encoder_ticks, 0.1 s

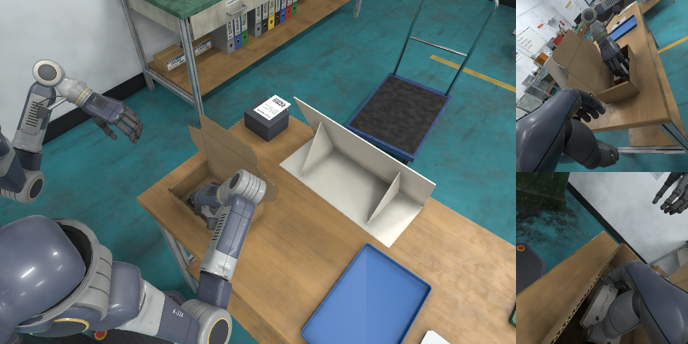R joints 35 29 -59 87 63 -92 -73, 400 -60 890, -1 2 -100, -23 97 2, 83, tips 15 -1 125, 21 86 129, 3 107 125, -13 98 122, -28 98 106. L joints 83 24 -52 115 73 -108 -60, 359 255 1016, 14 -12 -98, -43 89 -17, 60, tips 15 -9 125, 21 -84 125, 4 -84 126, -12 -85 122, -27 -87 109. Torso joints 660. Base. Camera 150 -492 1708, 44 43 -79, 69 -72 0
2450,2382,1382,3039,2762,997,1217,83,15,-1,125,21,86,129,3,107,125,-13,98,122,-28,98,106,2996,2323,1460,3359,2878,822,1370,60,15,-9,125,21,-84,125,4,-84,126,-12,-85,122,-27,-87,109,660,0,0,2048

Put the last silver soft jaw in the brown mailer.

2451,2379,1381,3035,2760,1001,1211,68,14,33,123,16,86,128,8,79,125,-11,88,122,-28,99,106,2996,2322,1460,3359,2878,822,1370,60,15,-9,125,21,-84,125,4,-84,126,-12,-85,122,-27,-87,109,660,0,0,2048
